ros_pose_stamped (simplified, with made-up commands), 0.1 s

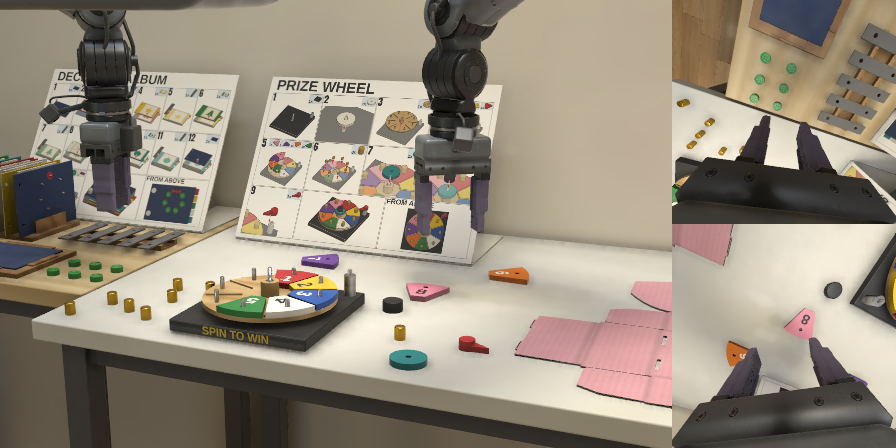R 465 -183 100, 0 0 -100, -58 81 1, 68. L 379 321 109, 0 0 -100, 99 17 0, 38. Base. Camera -765 -542 421, 89 39 -24, 40 -92 -1
right_pose: {position: {x: 0.4648, y: -0.1833, z: 0.1002}, orientation: {x: 0.306, y: -0.952, z: -0.002, w: 0.001}}
right_gripper: {position: 0.0680}
left_pose: {position: {x: 0.3792, y: 0.3212, z: 0.1089}, orientation: {x: 0.644, y: 0.765, z: 0.001, w: 0.001}}
left_gripper: {position: 0.0384}
base: {forward: 0.0000, left: 0.0000, turn_left: 0.000}

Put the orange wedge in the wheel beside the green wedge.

right_pose: {position: {x: 0.5175, y: -0.2213, z: 0.0783}, orientation: {x: 0.219, y: -0.976, z: -0.001, w: 0.000}}
left_pose: {position: {x: 0.3794, y: 0.3215, z: 0.1089}, orientation: {x: 0.645, y: 0.764, z: 0.001, w: 0.000}}
base: {forward: -0.0001, left: 0.0000, turn_left: 0.000}
